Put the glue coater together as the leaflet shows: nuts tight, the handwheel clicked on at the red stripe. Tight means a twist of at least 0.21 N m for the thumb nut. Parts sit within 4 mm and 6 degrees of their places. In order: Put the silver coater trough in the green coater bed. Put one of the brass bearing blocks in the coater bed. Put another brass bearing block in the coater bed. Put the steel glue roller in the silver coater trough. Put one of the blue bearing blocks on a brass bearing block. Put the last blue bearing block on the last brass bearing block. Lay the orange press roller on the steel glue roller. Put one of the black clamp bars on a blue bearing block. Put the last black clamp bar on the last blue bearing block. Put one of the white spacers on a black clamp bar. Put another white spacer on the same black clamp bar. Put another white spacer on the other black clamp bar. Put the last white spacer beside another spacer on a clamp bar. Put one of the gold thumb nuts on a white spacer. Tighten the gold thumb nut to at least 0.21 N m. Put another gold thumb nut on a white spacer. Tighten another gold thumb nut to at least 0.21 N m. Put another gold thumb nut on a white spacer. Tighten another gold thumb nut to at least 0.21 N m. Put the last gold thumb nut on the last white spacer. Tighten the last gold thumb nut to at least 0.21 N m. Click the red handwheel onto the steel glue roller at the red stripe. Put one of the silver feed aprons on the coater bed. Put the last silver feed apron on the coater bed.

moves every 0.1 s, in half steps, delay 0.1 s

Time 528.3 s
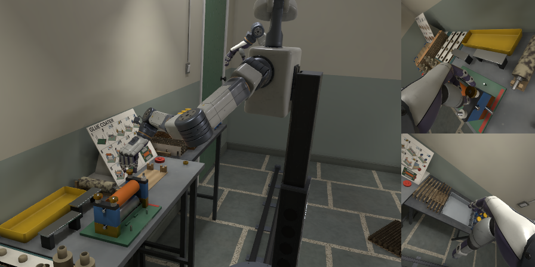C517 R551541730500600500408500540096t515488623i521606624m504606625r487607622l472604602e622557735 L436629550500600500574500567004t499466624i530439626m506456570r490458562l478460557e499568496

L500502500t502505500i497495499
Lt509508500i490493500
Lt515508500i486493500
Lt514504500i488496500
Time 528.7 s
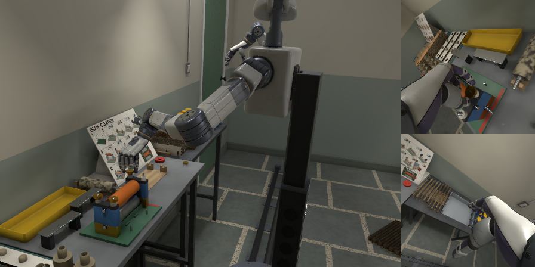C517 R551541730500600500408500540096t515488623i521606624m504606625r487607622l472604602e622557735 L436629549500600500574500567013t504472625i525432626m506456570r490458562l478460557e499568496

Lt508498499i493503499
Lt504490498i498511498
Lt502485497i501515497
Lt498486497i502515497
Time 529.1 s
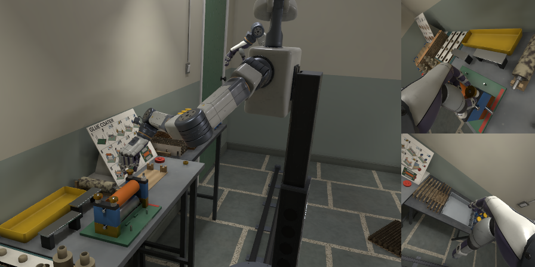C517 R551541730500600500408500540096t515488623i521606624m504606625r487607622l472604602e622557735 L436629549500600500574500567013t515472624i515433625m506456570r490458562l478460557e499568496

Lt498486497
Li503515496
Lt497485496i504515495
Lt497484496i505516495
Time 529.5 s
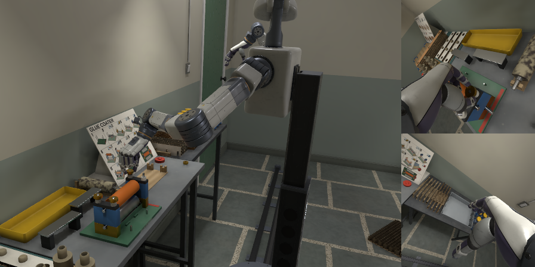C517 R551541730500600500408500540096t515488623i521606624m504606625r487607622l472604602e622557735 L436629550500600500574500567012t513471625i517433626m506456570r490458562l478460557e499568496

Lt497483497i505516496
Lt498482497i503516496
Lt500482497i501516496
Lt502483497i499516495
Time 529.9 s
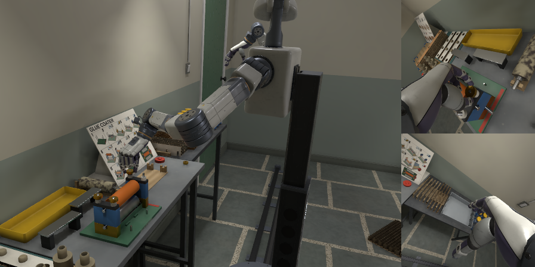C517 R551541730500600500408500540096t515488623i521606624m504606625r487607622l472604602e622557735 L436629550500600500574500567007t504468625i526436626m506456570r490458562l478460557e499568497

Lt497497500i503503500
Lt496500500i504500500
Lt496502500i503499500
Lt500504500i500496500
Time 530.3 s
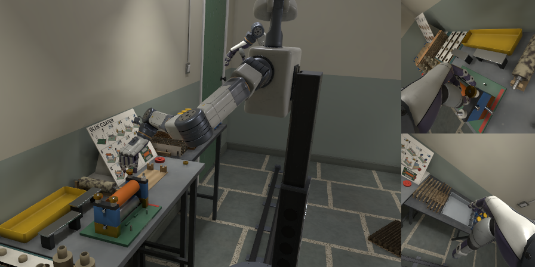C517 R551541730500600500408500540096t515488623i521606624m504606625r487607622l472604602e622557735 L436629550500600500574500567004t498466624i531438626m506456570r490458562l478460557e499568496

Lt507507500i494493500
Lt513508500i487492500
Lt515506500i486495500
Lt510501499i490500499
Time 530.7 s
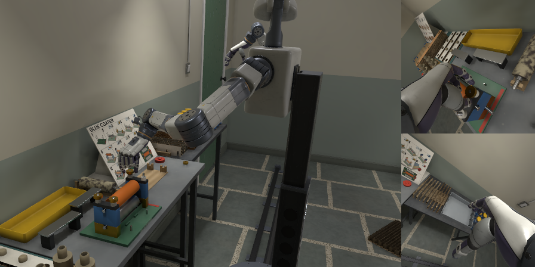C517 R551541730500600500408500540096t515488623i521606624m504606625r487607622l472604602e622557735 L436629550500600500574500567015t507473625i522430626m506456570r490458562l478460557e499568496

Lt505493498i496508498
Lt502486497i500514497
Lt502485497i502515497
Lt498486497i502515497
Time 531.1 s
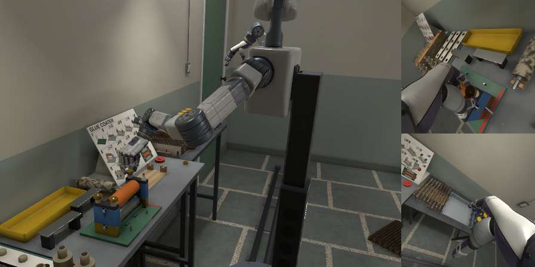C517 R551541730500600500408500540096t515488623i521606624m504606625r487607622l472604602e622557735 L436629549500600500574500567012t514472624i515433625m506456570r490458562l478460557e499568496

Li503515497
Lt498486497i504515496
Lt497485497i505515496
Lt497483497i504516496
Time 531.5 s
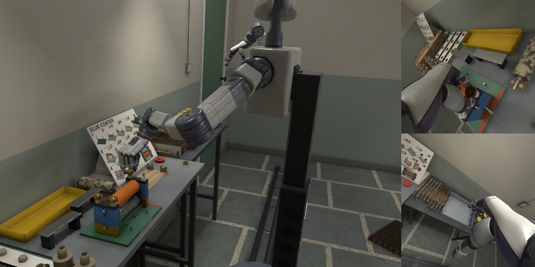C517 R551541730500600500408500540096t515488623i521606624m504606625r487607622l472604602e622557735 L436629549500600500574500567012t511471624i518434626m506456570r490458562l478460557e499568496

Lt498482497i503516496
Lt500482497i502517495
Lt501482497
Li498516495
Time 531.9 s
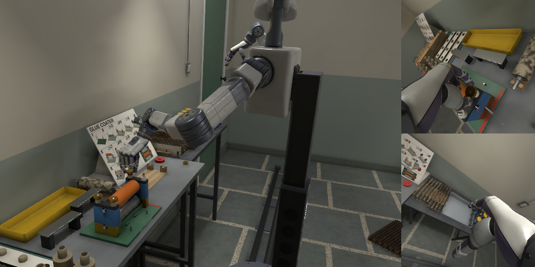C517 R551541730500600500408500540096t515488623i521606624m504606625r487607622l472604602e622557735 L436629550500600500574500567006t503467624i527437626m506456570r490458562l478460557e499568496

Lt497499500i503501500
Lt496502500i504499500
Lt498504500i502497500
Lt503506500i496494500
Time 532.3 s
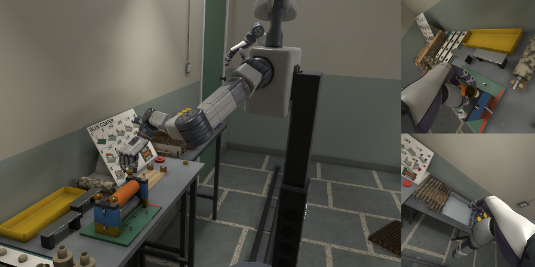C517 R551541730500600500408500540096t515488623i521606624m504606625r487607622l472604602e622557735 L436629550500600500574500567005t498467624i531438626m506456570r490458562l478460557e499568496

Lt511508500i490492500
Lt515507500i486493500
Lt513503500i488498500
Lt507496499i493505499
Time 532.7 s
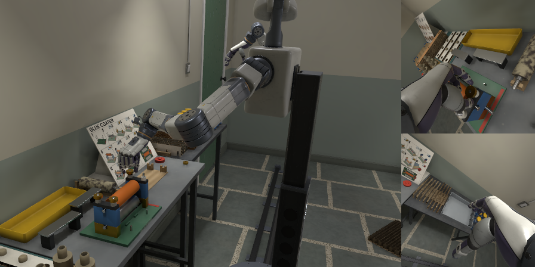C517 R551541730500600500408500540096t515488623i521606624m504606625r487607622l472604602e622557735 L436629550500600500574500567017t511474624i519429626m506456570r490458562l478460557e499568496

Lt503488498i499512498
Lt501485497i501516497
Lt498486497i502515497
Li503515496
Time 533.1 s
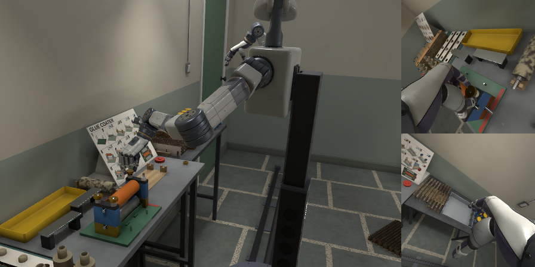C517 R551541730500600500408500540096t515488623i521606624m504606625r487607622l472604602e622557735 L436629550500600500574500567012t514472624i515433626m506456570r490458562l478460557e499568496

Lt498486497i504515496
Lt497485496i504515495
Lt497484496i504516495
Lt497483497i504516496
